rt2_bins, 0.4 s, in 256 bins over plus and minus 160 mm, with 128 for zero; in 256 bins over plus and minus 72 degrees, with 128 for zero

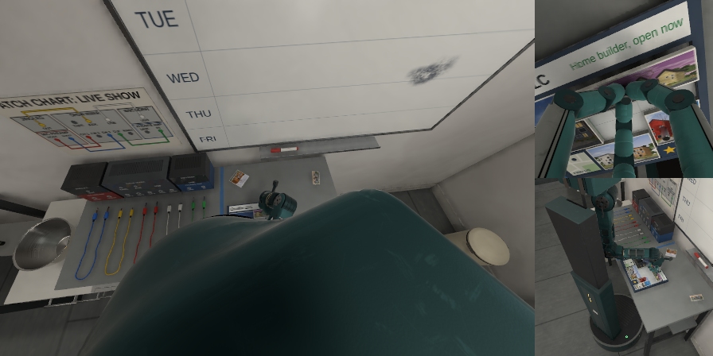R 266 -206 869, -1 0 -100, -100 -9 1, 4, tips 0 -8 151, 10 6 152, -10 6 152. Base. Head -39 63. Camera 79 -40 1686, 36 -29 -89, -63 -78 0

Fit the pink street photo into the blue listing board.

0 127 127 122 128 128 128 191 128 128 128 128 128 127 128 128 128 128 128 128 128 128
